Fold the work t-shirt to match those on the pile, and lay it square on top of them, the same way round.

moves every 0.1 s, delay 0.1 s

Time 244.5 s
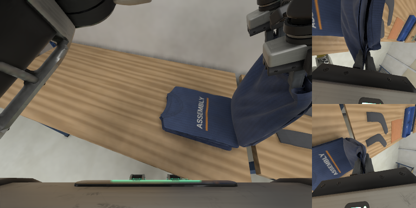C554 R593542333556581481577441474008e599489282 L578541288556581481577441474009e475499297 E500554

R496511501 L496510501
R491506502 L491506503
R486504504 L486505506
R483505506 L484505507
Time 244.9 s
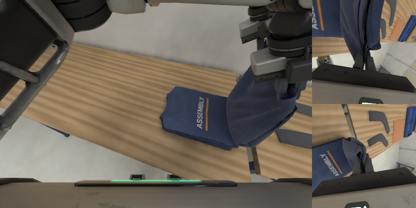C554 R590547334556581481577441474008e599491284 L575546289556581481577441474009e473501298 E500554

R481506507501500501500 L482507507
R479508507 L480509506500500501500
R477510507e484501512 L478511506
R476512507e482502513 L477513507
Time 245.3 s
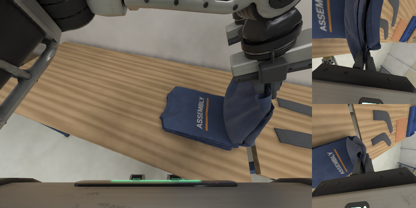C554 R582550337555582482577442474008e594492288 L567549292555581481577442474009e465502302 E500554

R476514507500500501500e483505513 L476514508500500501500
R477516508e483507513 L475515509
R477517508 L476516509
R477518508 L477517508
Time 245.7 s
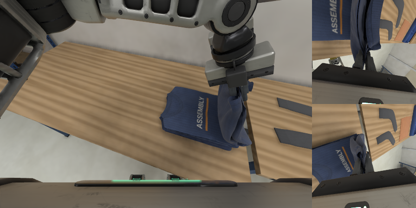C554 R571557340554582481578443473008e586494294 L556556296554582482578443473009e455504305 E500554

R477518508500499501500 L479517507500499501500e482505503
R479518508 L480517507e484504502
R481517507501500501500 L481516506500500501500e485506502
R482515506 L482517505e486507502
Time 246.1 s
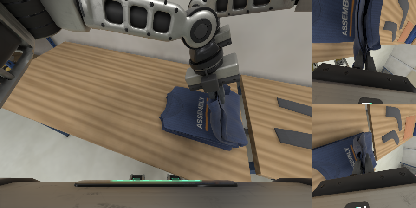C554 R561565344553583482578443474008e578499300 L547563299554582482578443474009e447507307 E500554

R485513506 L485516504500500501500
R487512505 L488513503
R490511503 L490511503
R493508502500500501500 L492508502
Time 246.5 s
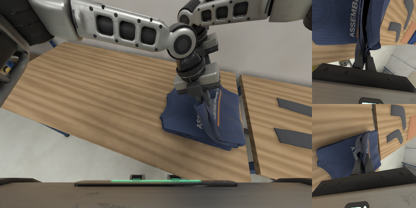C554 R555571346553583482578444473008e572503303 L541570301553583482579444473009e441510307 E500554

R497504501 L496504501
hold
R500500500 L500500500
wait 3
R497503502 L497504503
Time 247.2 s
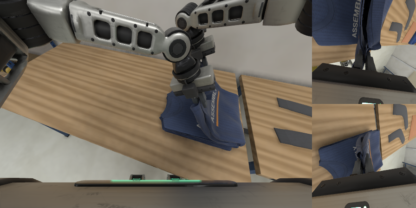C554 R554572346552583482579445473008e570505304 L539572301553583482579444473009e439511307 E500554

R494507503500499499500 L493508505
R491510504 L491510505
R491512504 L490511504500499501500
R490514504500500501500 L490513503
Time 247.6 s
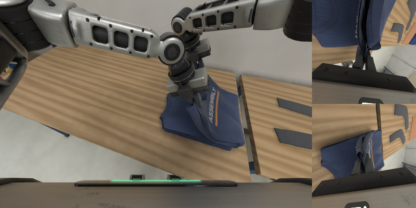C554 R551576348553583482579444474008e567507305 L536575303553583482579444473009e437513308 E500554

R489516504 L489515503
R488516504 L487517505
R487517504e483510503 L487518506500500501500
R486518504500499501500 L487519506
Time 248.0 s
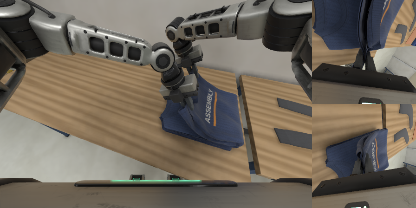C554 R546583349552583482579445473008e562513307 L531582305552584482579445474009e433517308 E500554

R485518504 L487520505e491507499
R486519504 L488521504
R488520504501500501500 L489520504501500501500
R489521504 L490520504
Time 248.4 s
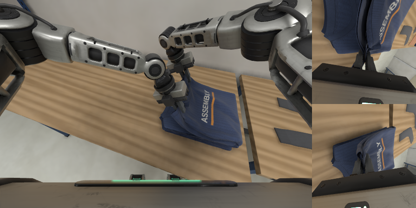C554 R540591351552584483580445474008e554519308 L525591307551584483580446473009e430520307 E500554

R491521504 L491520504
R492520502 L491519503
R493518501 L492518502
R494516501 L494517502500500501500
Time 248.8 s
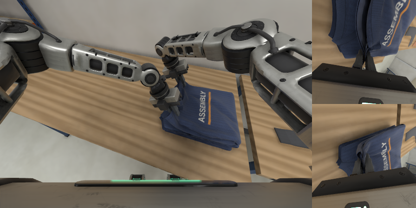C554 R536600352551584483580446473008e549527308 L521599308551584483580446473009e427526307 E500554

R496515501500500501500 L496515503
R497513501 L497513502
R498509501 L497510501
R499505501 L498507500500499501500
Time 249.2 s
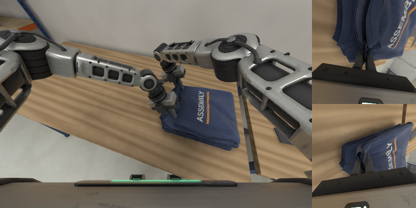C554 R534606353551584483580446473008e545532307 L520605309551584483580446473010e427530307 E500554

hold
R500503500
hold
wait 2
R500500501501500502515 L498502500500501502514
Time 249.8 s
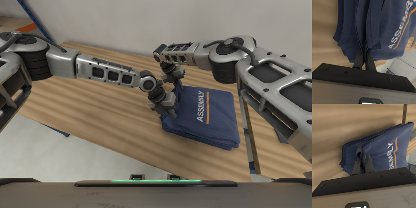C554 R534606353551584483580446473009e544533307 L520606309551584483580446473010e427531307 E500554

R500497502501500502516 L498499500500501502515e502493501
R500496502 L498498501
R500495502500500501509 L498498500500500502524
R499496501 L497497501
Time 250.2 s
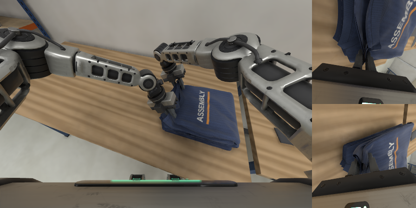C554 R534605353550585484581447473025e545532307 L519605309550585482580447472010e426529307 E500554

R499497501500500501504 L497496501501500501518
R495496502501500502500 L495496502501500502500
R491495504501500503500 L491496503501500504500
R487495505502500506500 L487495504502500506500
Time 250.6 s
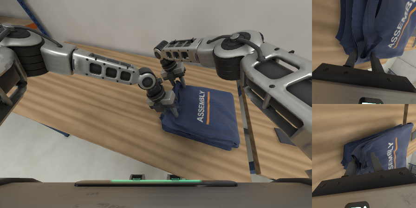C554 R533603354548586484582449473038e545531307 L517604310548586483581449472039e426527307 E500554

R485495504503500508500e504490501 L485494505503500508500
R485493505503500509500e503490502 L485493505503500509500
R483493507503500509500e500493501 L484492505503500509500
R481494507503500509500 L482493506503500510500
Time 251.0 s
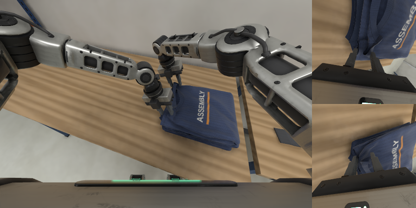C554 R527601356539591487587459471038e546528308 L511601312539591487586459470039e426521307 E500554

R481493506503500510500 L482493506503500510500
R482491506504500511500 L483491506504500511500
R483489506504500511500 L483491506504500511500
R484486506503500510500 L484488505503500510500
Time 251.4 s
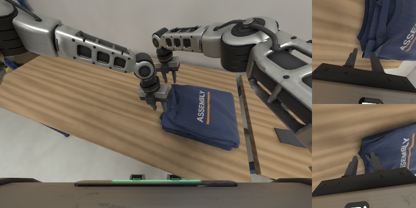C554 R519598359524597492592475469038e547525308 L504597314524597492592475469039e426513306 E500554

R486484505503500509500 L485484504502500509500e504480497
R488480503503500509500 L488479504503500509500
R491475503503500509500 L491475503503500509500
R494473501502500507500 L495472501502500507500
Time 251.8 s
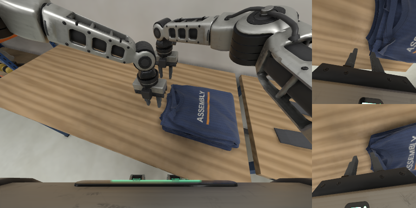C554 R512590361510599497594490468038e551521308 L497591317510599497594490468039e428505304 E500554

R497473500501500505500 L498473501501500505500
R498477500501500504500e508485498 L499478501501500504500
R499482500501500504500 L499483502501500504500
R500490500 L500491502
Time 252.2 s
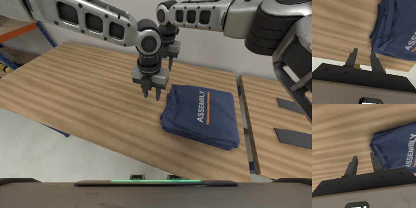C554 R510579362501600500595499468038e556514308 L495579317501600499595499468039e429498302 E500554

hold
L500501500
hold
hold
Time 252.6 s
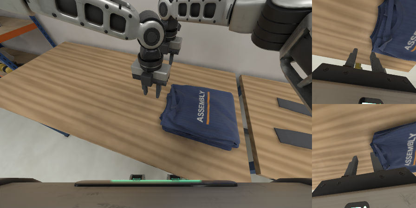C554 R510576361499600500595501468038e558513307 L495577318499600500595501468039e430497302 E500554

hold
R509499495501502500500
R519498489501504500506
R525496486501506500500
R525495485501507500505 L502500500
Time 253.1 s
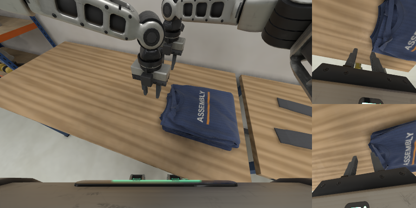C554 R514576359499600501594501465044e564511306 L495577318499600500595501468039e430497302 E500554

R526494484501507501500e534487489 L510503499501499501500e512498501
R530494482501507500506 L519507498501499501492e522499503
R534494480501508500500 L524509499501498501500
R536494478501509500505 L524510499500498501487
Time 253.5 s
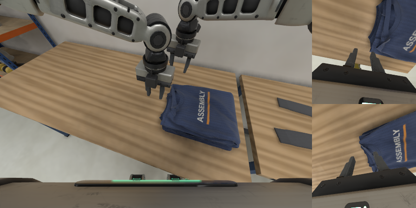C554 R526573352499600504590503456055e579506302 L500578317498600500595502469037e435496303 E500554

R537493477501509500500 L524510499500498500500
R539492477501509500506 L524509499501498500492
R541492476501509500500e538494470 L523508498501498501500
R542491475502510500505e537495466 L523508497500498501494
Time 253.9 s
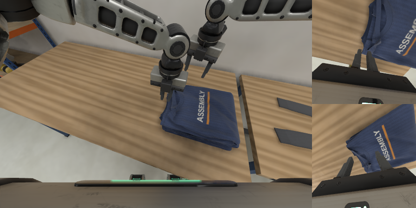C554 R543570342499600506582504444066e597503291 L510582317497600501596503472016e446500305 E500554

R541490475502510500500e534500465 L523509498500498500500
R540491477501510500506e531504465 L524509499501498500496
R541492477501510500500e529509464 L524510500501498500500
R542494474501510500505e528512460 L524510501501498501500
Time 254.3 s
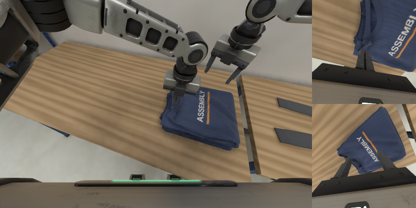C554 R561566331500600510573507432077e612503276 L521586316496600501597504475002e457504305 E500554

R542494475501510500500 L524510500500498501500
R541492476501510500506 L523510499500498500500
R540492477502510499500 L514511500
R539491478502509499506 L505513501e504516502
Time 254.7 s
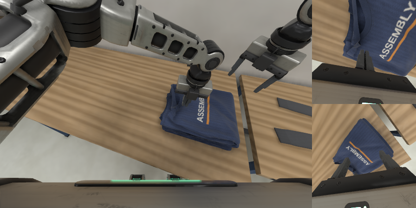C554 R579563320501599512561509422088e624510257 L531591316495600501597505478002e468509303 E500554

R538492478501509500500 L501517501
R536493479501509500505 L500520502
R534493480501508499500 L500519501e502515501
R530493481501507499506 L500515500e499518502
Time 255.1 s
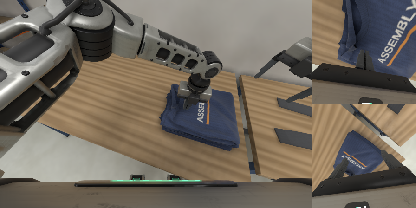C554 R596560310503599515550512414099e629521240 L533598316495600501597505478002e470516304 E500554

R526493482501507500500 L500509500e497514502
R524493483501507500505 Le499505501
R523495485500506499500e498516487
R520496487500505499500
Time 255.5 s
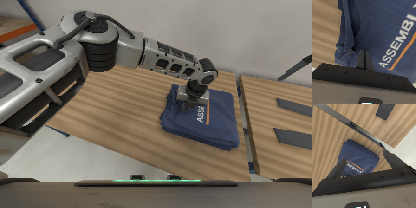C554 R608558301504598517540514409110e629530229 L533604316495600501598505478002e469523304 E500554

R512498493
R504499498
R501500500500500500500
hold
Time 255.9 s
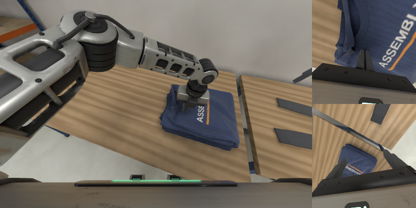C554 R613556298506598517536514408110e628534227 L533603316495600501597505478002e469522304 E500554

hold
L500501500
L500503500
L500504500
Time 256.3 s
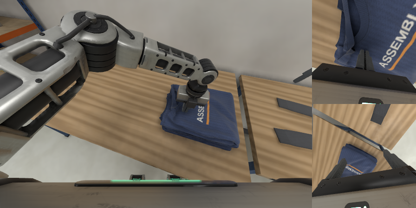C554 R614556298506598517536514408110e628534227 L533603316495600501597505478002e469522304 E500554

L500503500
L500503500
L500504499
L500504499500499500500
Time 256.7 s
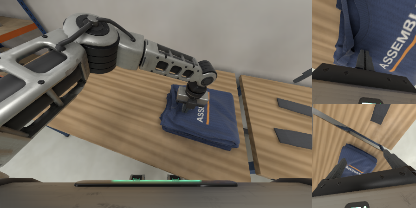C554 R614556298506598517536514408110e628534227 L533605316495600501597505478002e469523304 E500554

L501504499
L501504500
L500503500
L500503500
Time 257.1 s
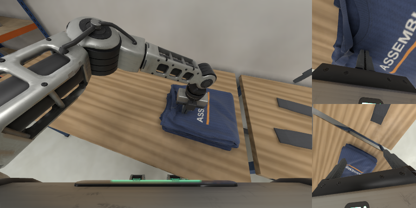C554 R614556298506598517536514408110e628534227 L533607316495600501598505479002e470524304 E500554

L500504500
L500504500e499506500
L500504499e499508501
Re500501501 L500504499e500507501
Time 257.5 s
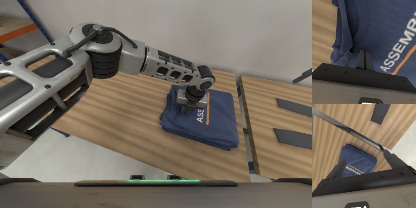C554 R614556298506598517536514408110e628534227 L533608316495600501598505479002e470527304 E500554

L501504500
R500501500 L500501500
hold
hold
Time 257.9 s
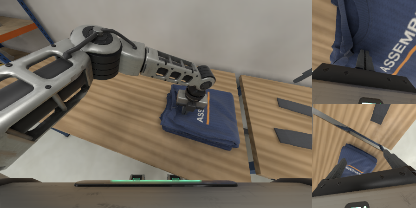C554 R614556298506598517536514408110e628534227 L533608316495600501598505479002e469527304 E500554

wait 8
L500501499
L500502499500500500509
L497502500
L495502501500500500514
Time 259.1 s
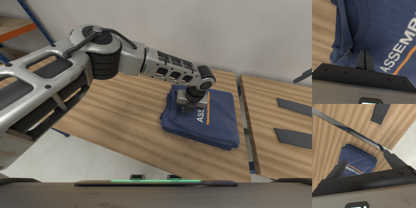C554 R614556298506598517536514408110e628534227 L533608316495600502598505479006e469527304 E500554

L494501501
L495501501500500501510
L494501501
L494501501500500500509
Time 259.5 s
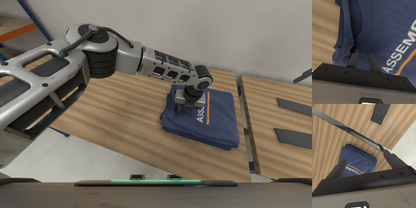C554 R614556298506598517536514408110e628534227 L531608316495600502598505479029e467527305 E500554

L494501502
L494501502500500500509
L494501502500500501500
L495501502500500501509
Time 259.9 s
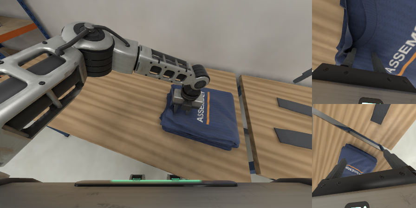C554 R614556298505598517536514408110e628534227 L529608316495600502598505479047e465526306 E500554

L494501502
L494501502500500500509
L494501502
L494501501500500501509
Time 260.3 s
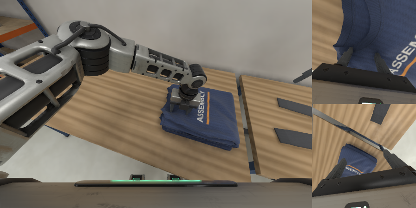C554 R614556298505598517536514408110e628534227 L527608317495600501598505479065e463526306 E500554

L494501501
L494501501500500500509
Re500500501 L494501502e497496501
L494501501500500501509
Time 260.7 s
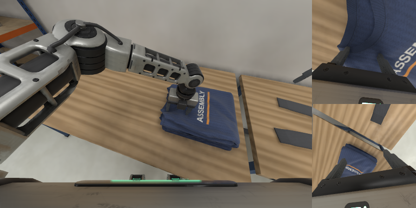C554 R614556298505598517536514408110e628534227 L525608318495600501598505479083e461526307 E500554

L494501501
L494500501500500501509
L494500500
L495500500500500501509
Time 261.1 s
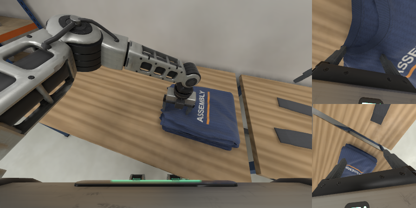C554 R614556298506598517536514408110e628534227 L522607318495600501598505479101e459524307 E500554

L494500501
L494500501500500500500
L494498502
L494495502
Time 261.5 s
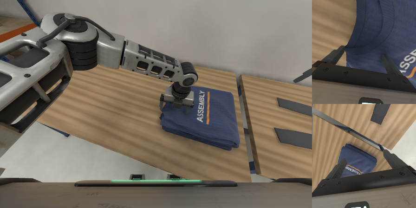C554 R614556298505598517536514408110e628534227 L520607318495600501598505479110e457524307 E500554

L492492502
L489490503
L486485504
L484480505
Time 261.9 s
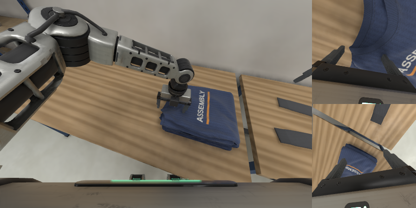C554 R614556298505598517536514408110e628534227 L516604319495600501598505479110e453521308 E500554

L483482503
L482485501500501500500
L479485501500501499500e477485498
L475483501499501499500
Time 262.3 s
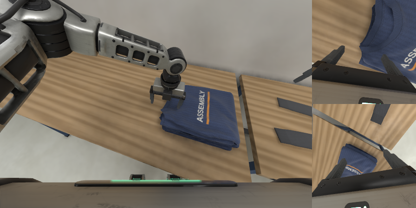C554 R614556298505598517536514408110e628534227 L509596321495600501598505479110e445516308 E500554

L471481502499501499500
L469478504
L469477504499501499500
L470477505
